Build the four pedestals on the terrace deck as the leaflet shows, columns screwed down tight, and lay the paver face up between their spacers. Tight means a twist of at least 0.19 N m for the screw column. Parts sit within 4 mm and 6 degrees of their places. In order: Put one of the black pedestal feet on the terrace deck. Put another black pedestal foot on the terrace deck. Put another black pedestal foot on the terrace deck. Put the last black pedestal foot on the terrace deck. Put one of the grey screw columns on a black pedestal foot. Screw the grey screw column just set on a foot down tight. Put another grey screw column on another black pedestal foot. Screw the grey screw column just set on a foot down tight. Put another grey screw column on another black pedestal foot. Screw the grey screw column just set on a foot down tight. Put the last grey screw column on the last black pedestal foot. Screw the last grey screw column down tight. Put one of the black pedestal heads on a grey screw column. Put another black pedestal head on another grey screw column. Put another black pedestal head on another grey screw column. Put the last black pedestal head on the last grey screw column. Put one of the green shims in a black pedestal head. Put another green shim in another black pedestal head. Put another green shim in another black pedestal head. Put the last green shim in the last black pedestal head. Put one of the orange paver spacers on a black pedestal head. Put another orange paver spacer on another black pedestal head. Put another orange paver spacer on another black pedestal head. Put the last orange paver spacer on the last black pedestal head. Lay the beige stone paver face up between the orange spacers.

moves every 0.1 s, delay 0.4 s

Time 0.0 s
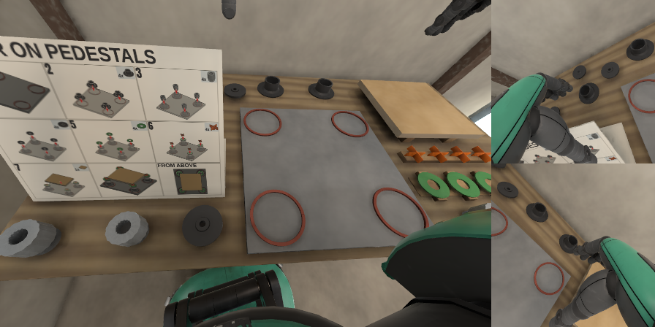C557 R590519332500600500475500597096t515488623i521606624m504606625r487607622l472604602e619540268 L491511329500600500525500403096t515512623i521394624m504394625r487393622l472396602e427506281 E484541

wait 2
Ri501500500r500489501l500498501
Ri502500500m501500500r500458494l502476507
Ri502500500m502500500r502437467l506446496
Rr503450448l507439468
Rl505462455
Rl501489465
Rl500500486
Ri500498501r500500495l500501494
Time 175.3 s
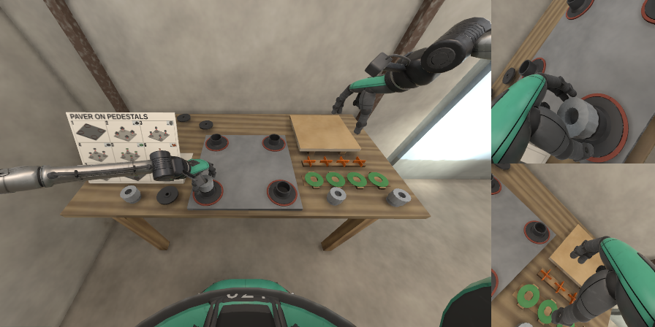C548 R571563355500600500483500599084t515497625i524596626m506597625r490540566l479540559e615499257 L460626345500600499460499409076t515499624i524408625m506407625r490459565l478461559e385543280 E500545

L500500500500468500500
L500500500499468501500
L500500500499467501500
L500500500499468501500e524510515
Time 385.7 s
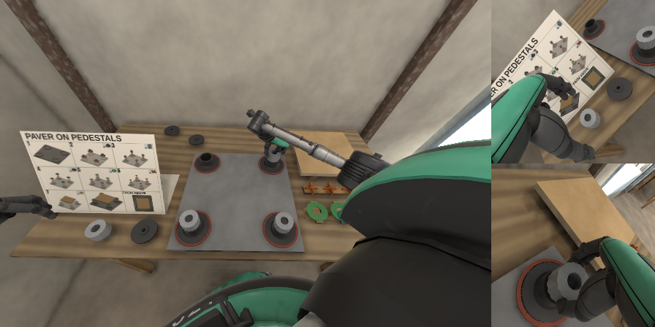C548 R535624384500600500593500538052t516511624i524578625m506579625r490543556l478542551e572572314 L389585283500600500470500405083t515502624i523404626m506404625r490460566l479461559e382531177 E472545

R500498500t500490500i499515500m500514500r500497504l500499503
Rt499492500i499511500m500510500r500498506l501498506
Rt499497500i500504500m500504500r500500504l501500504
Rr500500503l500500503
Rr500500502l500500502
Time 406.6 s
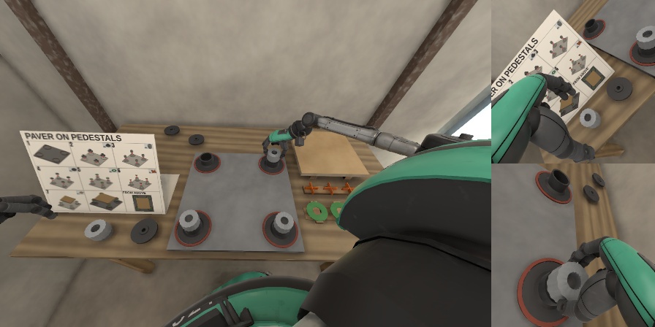C548 R534625384499600500411499546050t514513624i524578625m506578625r490543556l478541551e598553307 L389585283500600500470501405083t515502624i523404626m506404625r490460566l479461559e382531177 E472545

R501502499500520500500
R500502499500520500500
R500502499500519500500
R501502499500519499500
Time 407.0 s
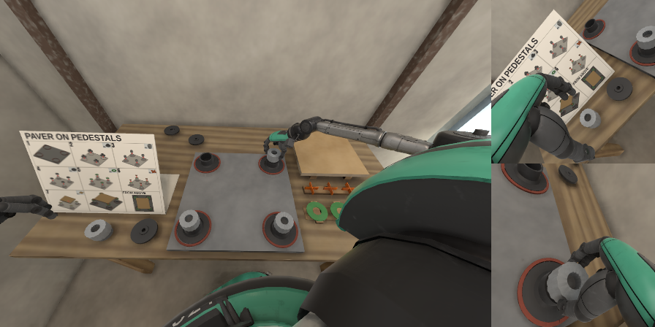C548 R534625384500600500427500568050t514513624i524578625m506578625r490543556l478541551e601549306 L389585283500600500470500405083t515502624i523404626m506404625r490460566l479461559e382531177 E472545

R501502499500520499500e499501501
R500502499500520500500
R500502499500519500500
R500502498499519500500
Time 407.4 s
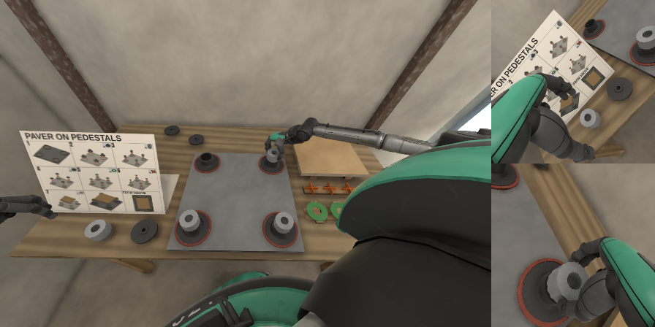C548 R534625384499600500449499586050t514513624i524578625m506578625r490543556l478541551e602548305 L389585283500600500470500405083t515502624i523404626m506404625r490460566l479461559e382531177 E472545

R500502498499520499500
R500502499500520499500
R500502499500519499500
R500502499499519500500
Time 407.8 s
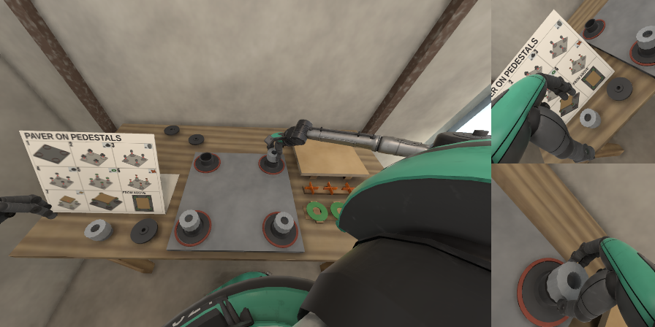C548 R534625384499600501475499597050t514513624i524578625m505578625r490543556l478541551e601549305 L389585283500600500470500405083t515502624i523404626m506404625r490460566l479461559e382531177 E472545

R500502499499520500500
R500503499500520499500
R500503499500519499500
R500503499499519500500
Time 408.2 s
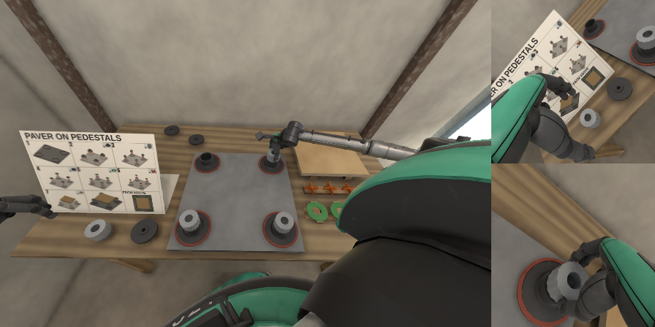C548 R534625384500600501503499600050t514513624i524578626m505578625r490543556l478541551e599554306 L389585283500600500470500405083t515502624i523404626m506404625r490460566l479461559e382531177 E472545

R500503499499520500500
R500503499499520499500
R500502499499519499500
R500502500499519500500
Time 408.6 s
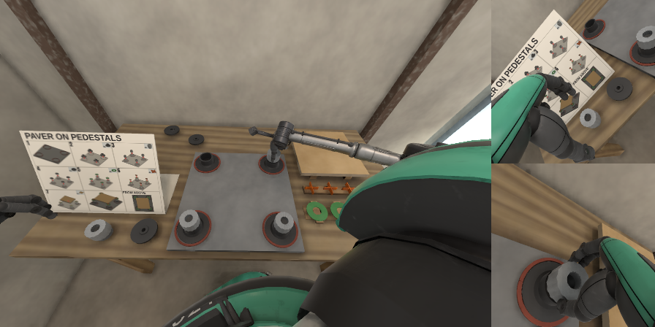C548 R535625384500600501531499595050t514513624i524578626m506578625r490543556l478541551e594559308 L389585283500600500470501405083t515502624i523404626m506404625r490460566l479461559e382531177 E472545

R499502500500519500500e483508506
R499502499500520500500
R500502499499520500500
R500502499499519500500
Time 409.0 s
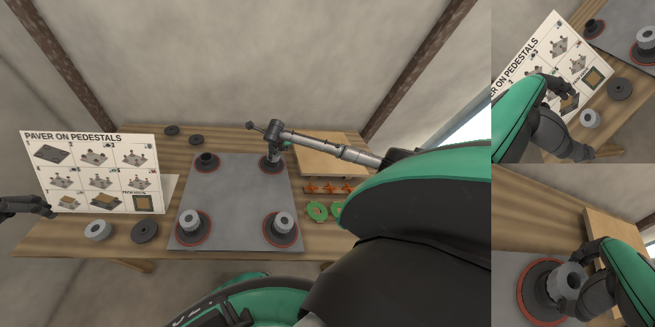C548 R535625384500600500556500583050t514513624i524578625m506578625r490543556l478541551e588564310 L389585283500600500470500405083t515502624i523404626m506404625r490460566l479461559e382531177 E472545

R500503499499519499500
R500503499499517499500
R500502499499515500500
R499503499500512500500
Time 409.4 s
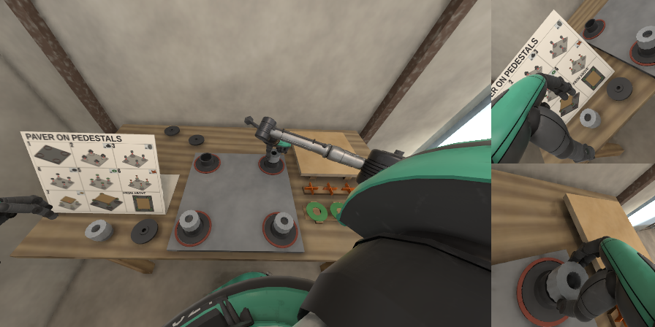C548 R534625384500600501578500563050t515513624i524578625m505578625r490543556l478541551e581568312 L389585283500600500470500405083t515502624i523404626m506404625r490460566l479461559e382531177 E472545

R499503499500508500500
R499502500499504500500
hold
hold
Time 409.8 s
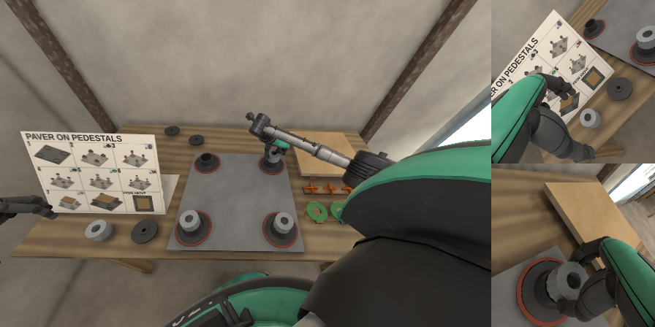C548 R535626384500600500590500543050t515513624i524578625m505578625r490543556l478541551e575571314 L389585283500600500470500405083t515502624i523404626m506404625r490460566l479461559e382531177 E472545

Rt503526495i498486497m500487496
R500502499t501509499i499495499m500495499
Rt500499500i500501500m500501500
Rt500499500i500501500m500501500
